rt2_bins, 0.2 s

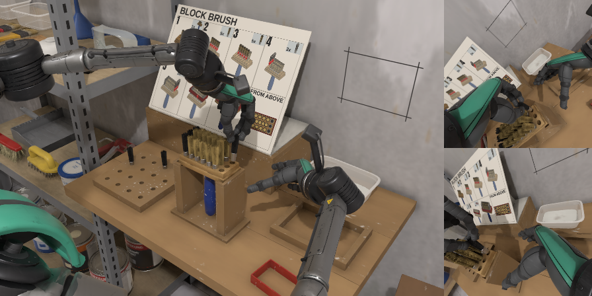R 615 -166 146, -19 86 -47, 98 13 -17, 96, tips 15 -12 123, 21 106 124, 4 106 125, -12 107 122, -28 104 102. L 596 -96 234, -2 7 -100, -99 13 3, 5, tips 15 -38 124, 24 -59 125, 6 -56 125, -10 -43 56, -22 -42 51. Base. Camera -27 -575 692, 66 54 -53, 63 -78 -1

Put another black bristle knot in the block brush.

0 128 128 128 128 128 128 0 128 128 128 128 128 128 128 128 128 128 128 128 128 128 128 127 128 126 128 128 128 255 128 128 128 128 128 128 128 128 128 128 128 128 128 128 128 128 128 128
